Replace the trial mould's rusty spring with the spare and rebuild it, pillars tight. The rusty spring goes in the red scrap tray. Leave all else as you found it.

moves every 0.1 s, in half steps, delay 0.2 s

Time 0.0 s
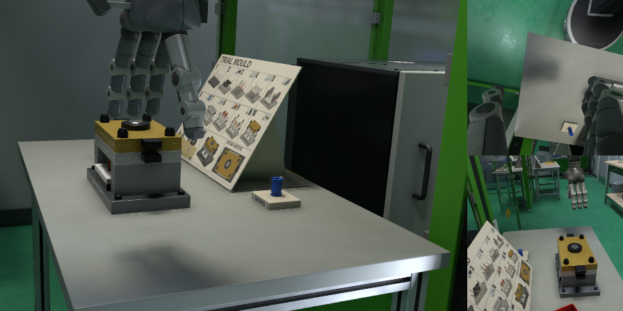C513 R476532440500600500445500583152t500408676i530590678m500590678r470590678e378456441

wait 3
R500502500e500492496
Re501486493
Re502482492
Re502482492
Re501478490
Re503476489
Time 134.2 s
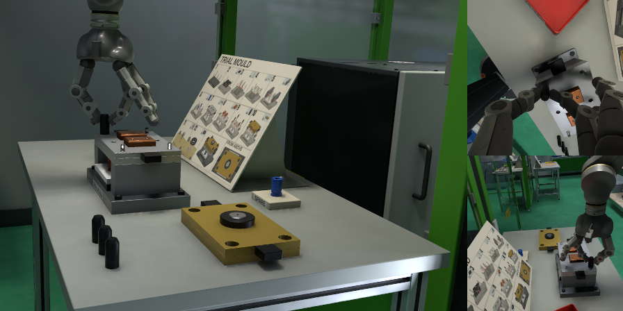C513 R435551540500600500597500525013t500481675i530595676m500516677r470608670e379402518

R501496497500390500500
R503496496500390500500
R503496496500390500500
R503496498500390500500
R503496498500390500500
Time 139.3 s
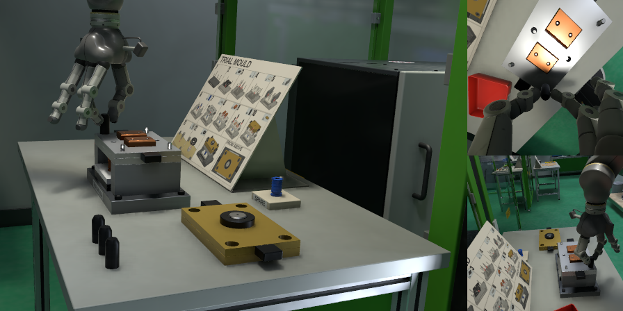C513 R435550540500600500431500428018t500479674i530594676m500520678r470608670e371406537

R500500500498602501500t500501500
R500500500500562500500t500500499m500499499
R500500500t500499500
hold
R500500500m500498499
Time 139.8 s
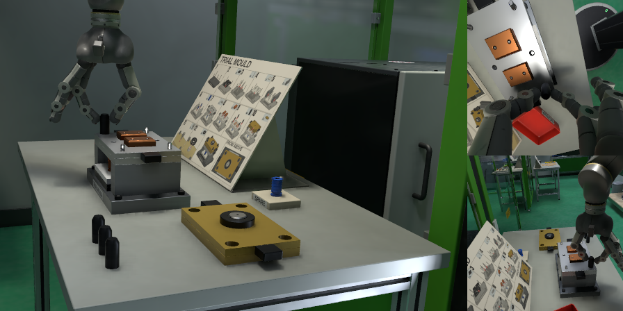C513 R435550540500600500400500501018t500479674i530594676m500521678r470608670e367409546

Rt500500502i500530481m500501501r500516487
Rt500501502
Rt500502501
Rt500504500m500501500r500506495
R500500500500496500500t500505500
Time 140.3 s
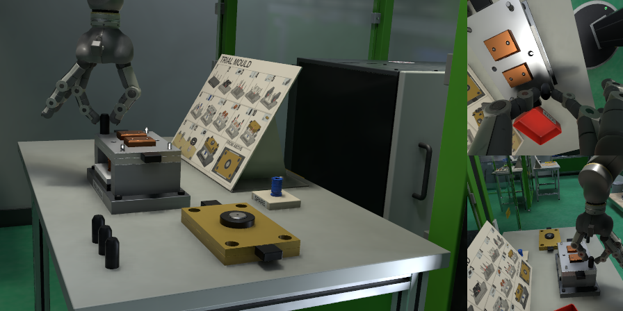C513 R435550540500600500400500501020t500479676i530620661m500522678r470621660e367409546

R500500500500484500500t500503499m500494498r500499500
R498500501500466500500t500509496i500495504m500483494r500496503
R498500501500432500500t500516493i500493506m500473489r500493506
R500500500500402500500t500518492i500492506m500473488r500492506
R500500500500392500500t500518492i500492506m500473488r500492506
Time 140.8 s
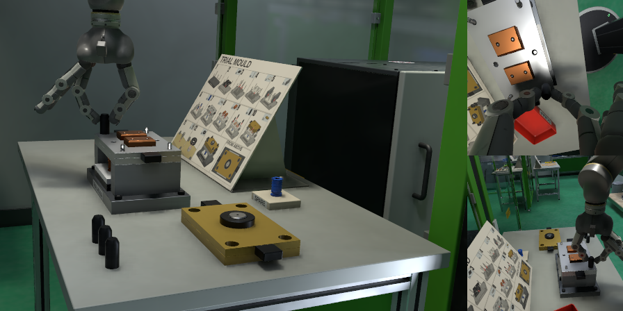C513 R435550540500600500402500480015t500481676i530622659m500519677r470622659e369408543

R500500500500390500500t500518492i500492506r500492506
R499498498500388500500i500492505r500492505
R499498498500390500500i500492505r500492505
R500500500500390500500i500492505r500492505
R502500499501390502500i500492505r500492505
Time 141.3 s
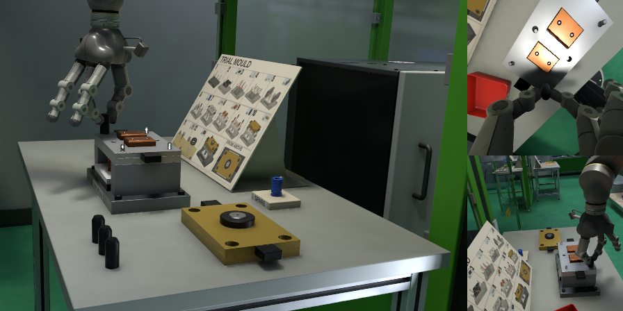C513 R435550540500600500479500402013t500482675i530608669m500518677r470608669e373404532

R502498499501390502500i500492504r500492505
R502500499502390499500i500493504r500492504
R502500499502390499500
R502500499500390500500i500496502
R502500499500390500500i500498501r500498501
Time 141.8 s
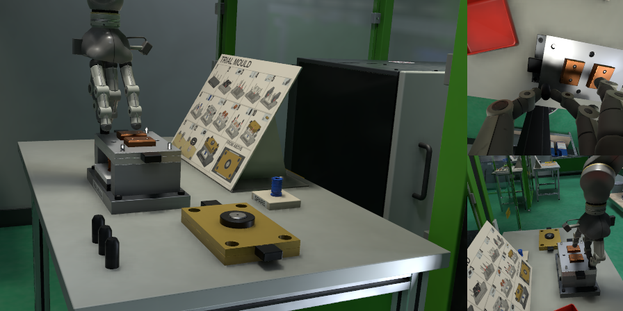C513 R434550540500600500576500435013t500482675i530598675m500518677r470597675e376403524

R503500501500390500500
R503500501501390502500
R503500501501390502500
R503500501500392500500
R503500501500390500500
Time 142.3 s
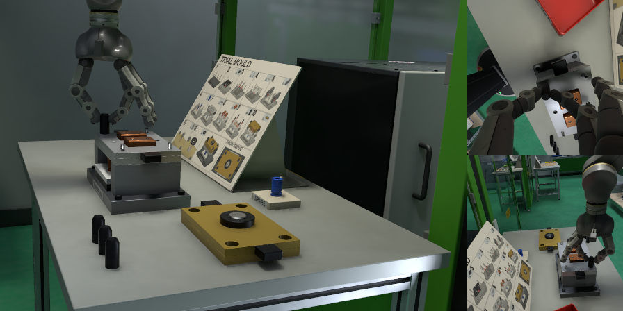C513 R434550540500600500594500535013t500482675i530596676m500518677r470595676e379402517

R504500503500390500500
R504500503500390500500
R502500503500390500500
R502500503501390502500
R502500503501390502500
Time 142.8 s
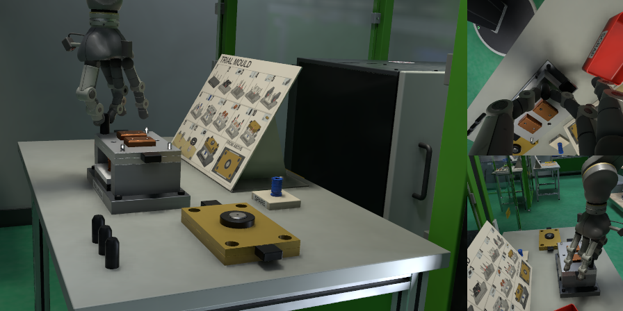C513 R435550540500600500525500597013t500481675i530596676m500518677r470595676e382402510

R502500503500390500500
R500500504500388500500
R499500503500388500500
R499500503500390500500
R499500503500390500500
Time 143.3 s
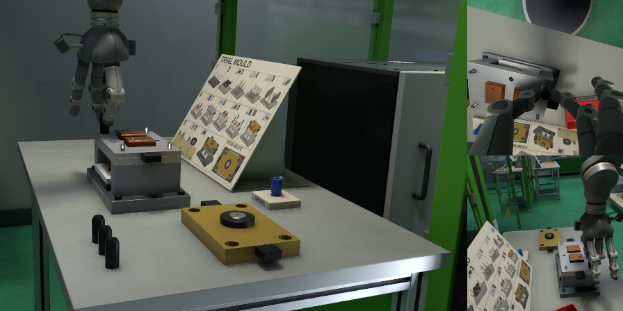C513 R435550540500600500426500568013t500481675i530596676m500518677r470595676e385403503

R499500503500390500500e519510464
R499500503501398502500
R499500503501438502500
R499502503500480500500
hold
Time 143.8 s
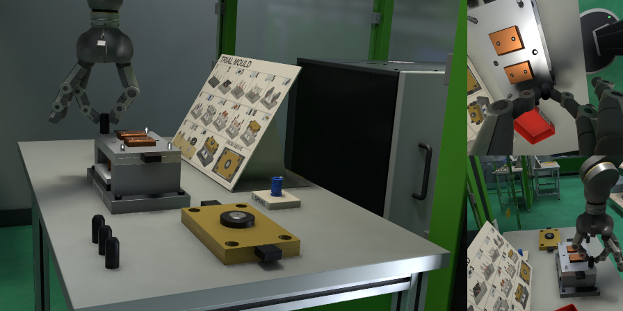C513 R435550540500600500403500475013t500482675i530596676m500518677r470595676e389405495

hold
Rt500509496m500486495
R499500503500506500500t500499500m500499500
R499500503500518500500t500498500m500501500
R498502501500536500500t500497500m500502500
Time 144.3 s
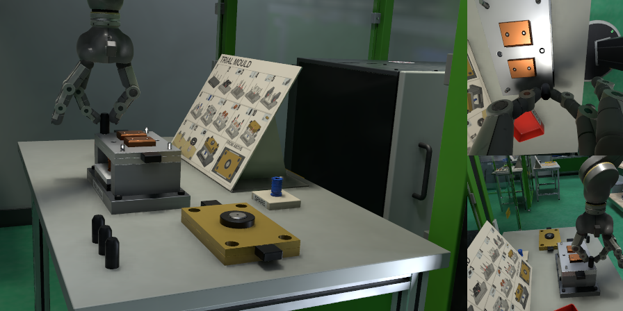C513 R435550540500600500403500474016t500480675i530596676m500520678r470595676e389405495

R498502501500568500500
R498500501500598500500
R500500500500610500500
R499500498500612500500
R499500498500610500500
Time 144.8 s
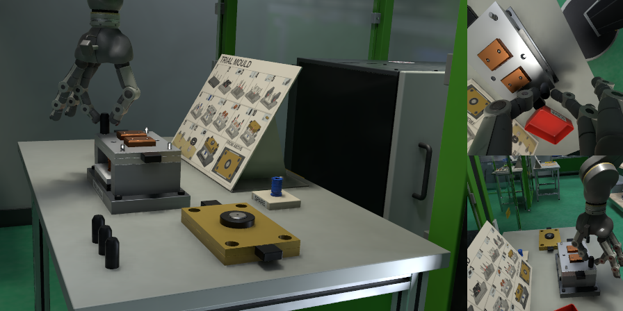C513 R435550540500600500409500542020t500478676i530596676m500521678r470595676e387404500

R500500500500610500500m500499500
R500500500500610500500
R500500500500610500500t500501500
R498500501500610500500
R498498501500610500500t500502499
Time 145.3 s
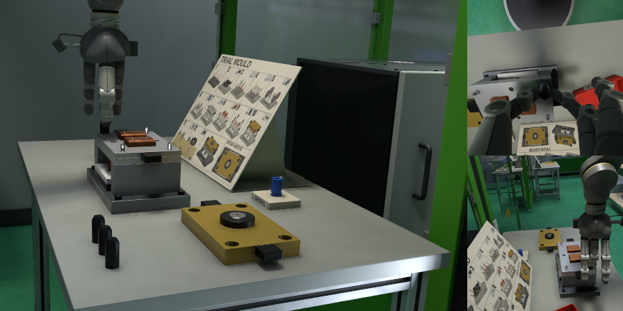C513 R435550540500600500505500600020t500477676i530596676m500520678r470595676e384403508

R500498500500610500500
R500500500500610500500
R500500500500610500500
R501500502500610500500
R501500502500610500500
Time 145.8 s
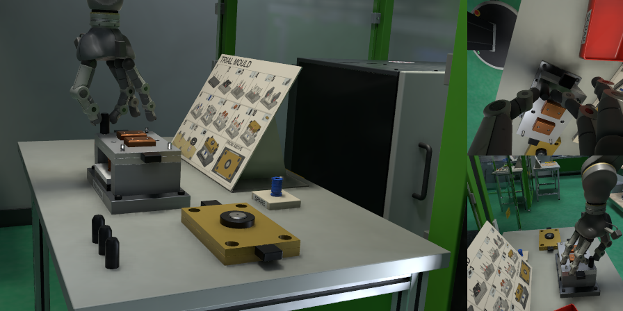C513 R435550540500600500585500553019t500478675i530596676m500520678r470595676e380402515

R500500500500612500500
R500500500500610500500
R500500500500610500500
R500500500500610500500
R500500500500610500500t500501500
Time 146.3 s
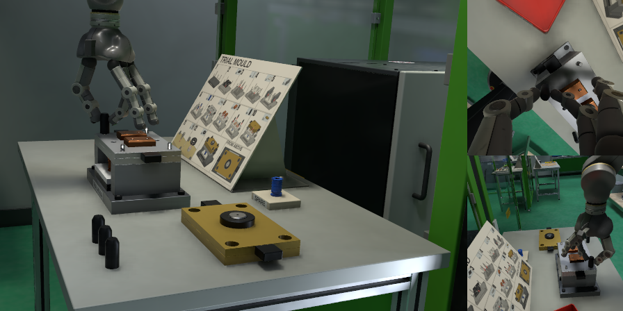C513 R435550540500600500587500451019t500478675i530596676m500520678r470595676e377402522

R500500500500610500500
R498500501500610500500
R498500501498610501500t500500501
R500500500498610501500t500499500m500500499
R500500500499610498500
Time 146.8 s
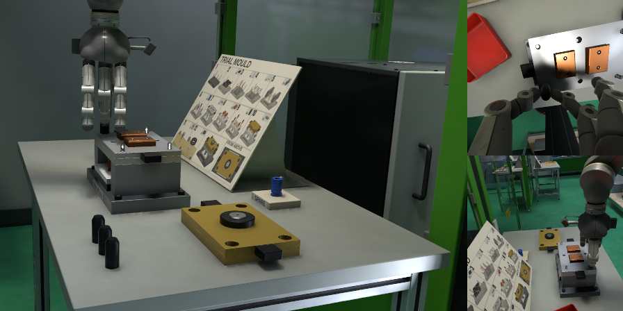C513 R435550540499600500498500400019t500479675i530596676m500521678r470595676e374404530

R500500500499610498500
R500500500500610500500
R500500500500610500500
R500502500498610501500
R500500500500602500500e485516538
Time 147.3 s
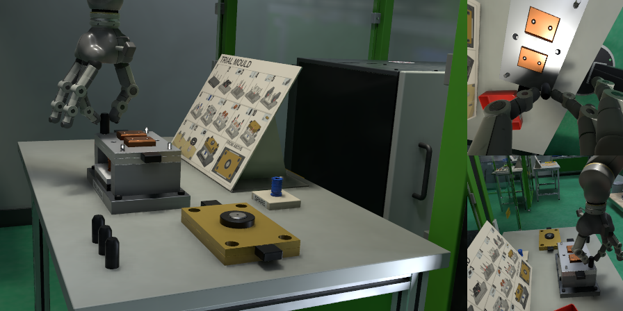C513 R435550540500600500407500463020t500478675i530596676m500521677r470595676e370406540

R500500500499562498500
Rt500499500i500507497r500507497
R500500500500502500500i500510495m500500501r500510495
hold
Rt500502501i500523483m500498501r500524483
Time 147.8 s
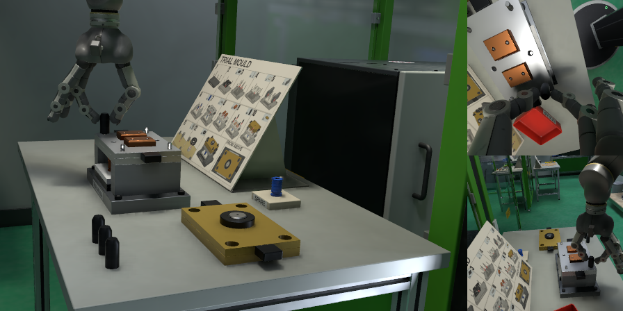C513 R435550540500600500400500501020t500477675i530601674m500521677r470601674e367409546

Rt500503501m500496501
R500500500500498500500m500496500e498504508
Rm500499500
R500500500500496500500t500506498i500500501m500489496r500499501
R500500500500484500500t500513495i500494505m500479491r500493506
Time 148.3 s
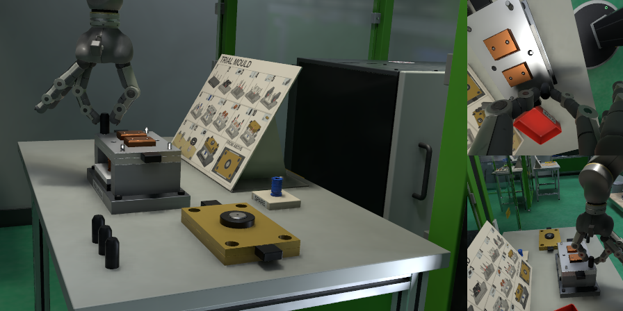C513 R435550540500600500400500501017t500479676i530624658m500519679r470624658e367409547

R500500500500464500500t500519491i500493506m500471486
R502500499500432500500t500518492i500492506r500492506
R502500499500404500500t500519492i500492506m500472487r500492506
R502498499500392500500i500492506r500492506
R502498499500388500500i500492505r500492505
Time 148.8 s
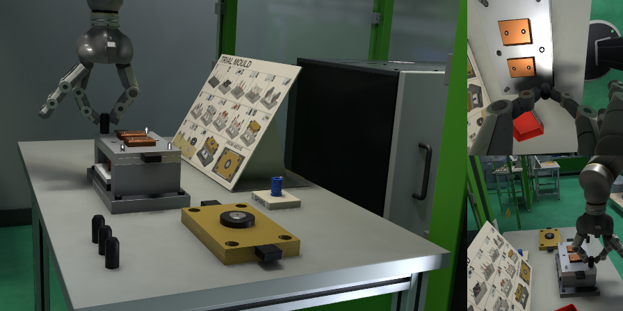C513 R434550540500600500418500443013t500481675i530614666m500517678r470613666e369407541

R502498499500390500500i500492505r500492505
R502498499500390500500i500492505r500493504
R503498501502390499500i500492505m500471487r500492504
R503498501502390499500i500492504
R503498501500388500500r500494503
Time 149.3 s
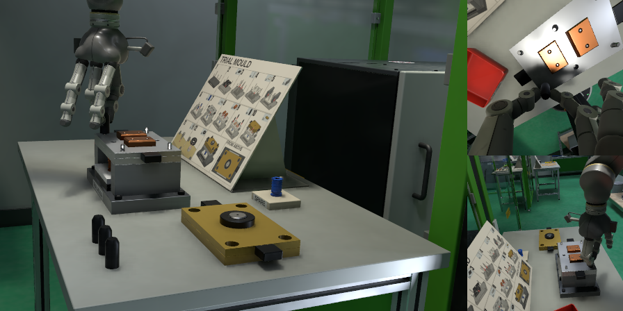C513 R434550540500600500511500401013t500481675i530602673m500518678r470601673e373404531

R504498503500390500500r500494502
R504498503503390501500i500497501
R504498503503390501500
R504498503500390500500
R503498505500388500500
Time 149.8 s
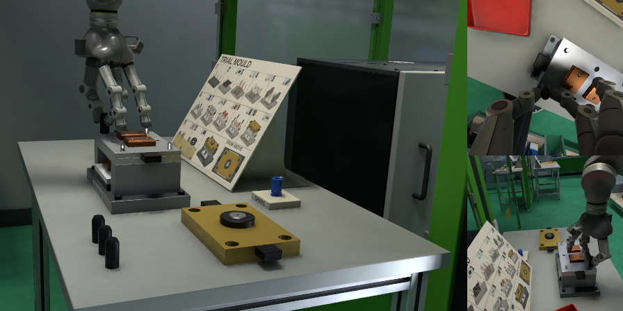C513 R434550539500600500592500462013t500481675i530595676m500517678r470594676e377402523

R503498505500390500500
R500498504503390501500
R500498504501388502500
R500498504500390500500
R498498505500390500500
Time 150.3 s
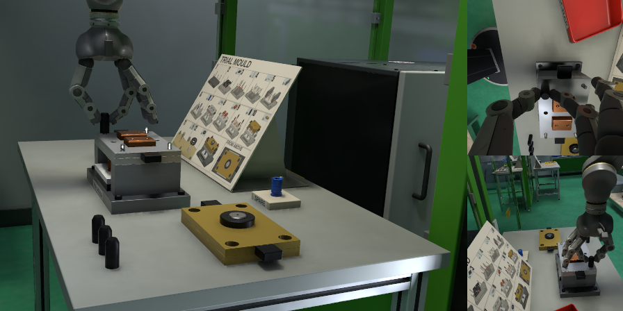C513 R435550539500600500584500554013t500481675i530595676m500517678r470594676e380402516

R498498505501390502500
R497500504501390502500
R497498504500390500500
R497498504500388500500
R497500502500388500500
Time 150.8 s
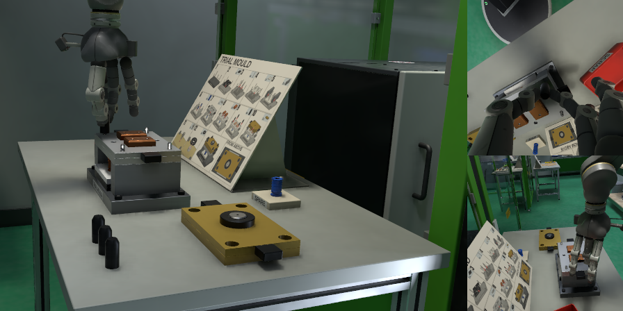C513 R435550540500600500482500598013t500480676i530595676m500517678r470594676e383402509

R498498501500390500500
R498498501498390501500
R498500501498390501500
R498498501500390500500
R500498500500390500500
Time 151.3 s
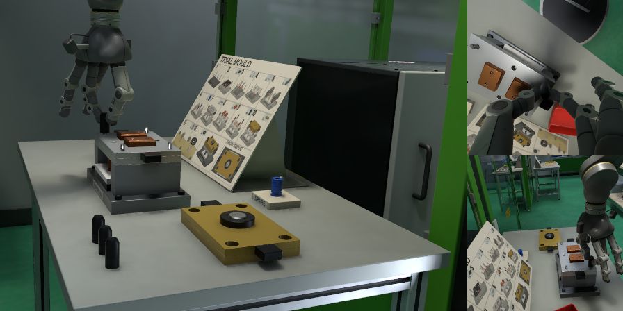C513 R435550540500600500409500541013t500480676i530595676m500517678r470594676e386404502

R500500500500398500500
R500498500500438500500
R502498499500480500500
hold
hold
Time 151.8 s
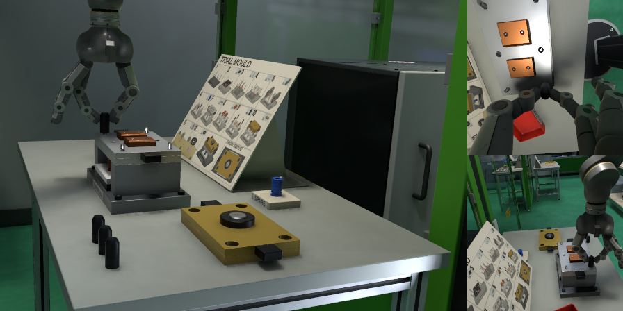C513 R435550540500600500404500472013t500481676i530595676m500517678r470594676e389405497

Rt500514494m500478490
R502498499500504500500t500505498m500492497
R502498499500516500500t500499500m500501500
R500500500500536500500t500498500m500502500
R500500500500568500500t500497500m500502500
R500500500500598500500t500497500m500502500
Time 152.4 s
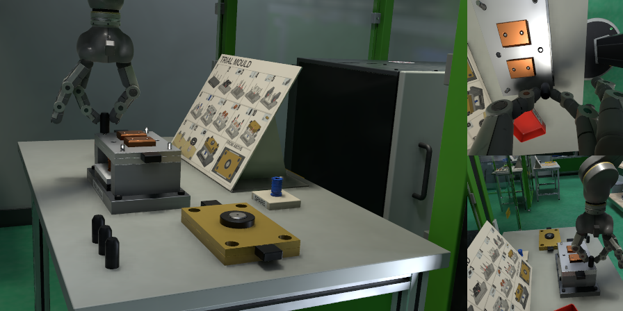C513 R435550540500600500401499485017t500479676i530595676m500520678r470594676e388405498

R500500500499610498500t500497500i500504498m500502500r500504498
R497500499499610498500t500499500i500508496r500509496
R499500498500610500500t500499500i500516491r500519490
R500498500500610500500i500516490r500517490
R500500500500610500500i500515490r500515490
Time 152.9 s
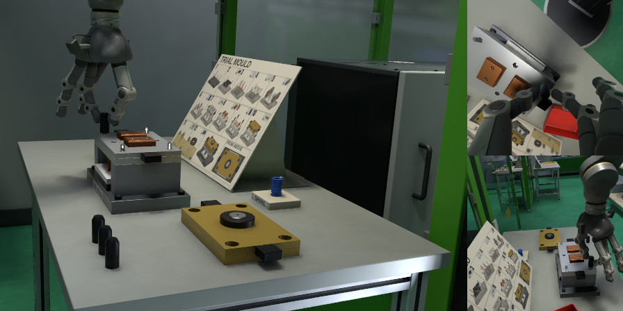C513 R435550540500600500435500576023t500476676i530603672m500522678r470604672e385403505

R500500500500610500500i500512492r500512491
R500500500500610500500i500508494
R500500500500610500500i500507495r500506495
R500500500500610500500r500504497
R500498500500610500500
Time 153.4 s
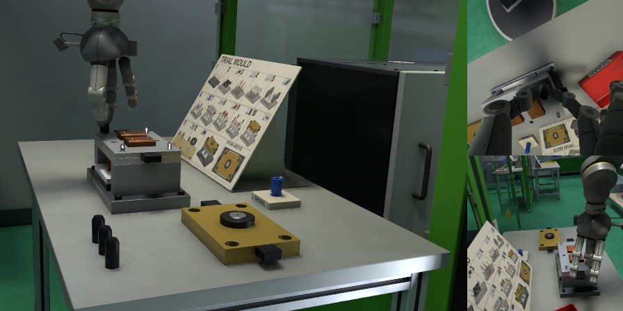C513 R435550540500600500526500597023t500476676i530620660m500522678r470621659e382402512

R500498500500610500500i500501499
R498500501500610500500
R498500501500610500500
R500500500500610500500
R500500500500610500500
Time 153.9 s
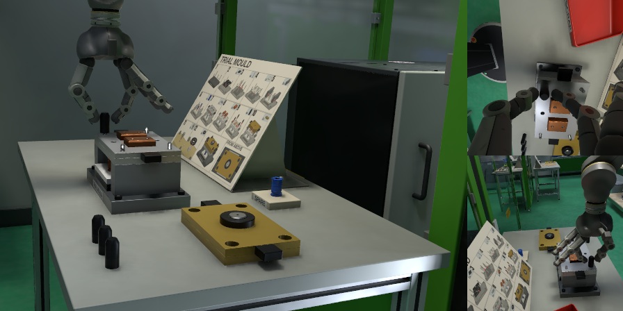C513 R435550540500600500599500513023t500476676i530625657m500522678r470625657e378402518

R500500500500610500500
R500500500500610500500
R500500500500610500500
R500500500498610501500
R500500500498610501500
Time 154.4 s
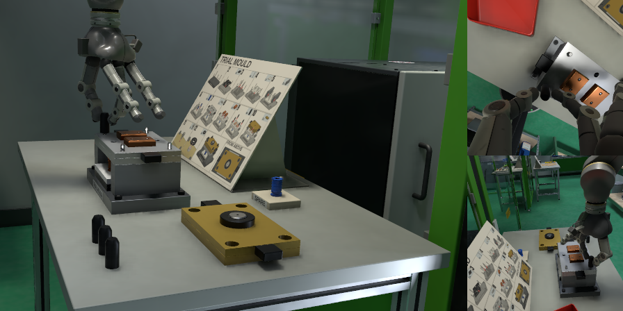C513 R435550540500600501559500419023t500476676i530625657m500522678r470625657e375403525

R500500500499610498500
R500500500499610498500
R498500501500610500500
R500502500500608500500e489508529
R500502500500608500500
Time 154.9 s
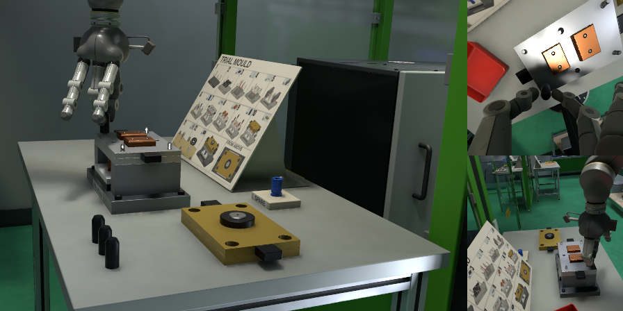C513 R435549540500600500466500406023t500476676i530625657m500522678r470625657e372405535

R499500498500610500500
R500500500498610501500
R500500500498602501500
R500500500499562498500
R500500500499520498500
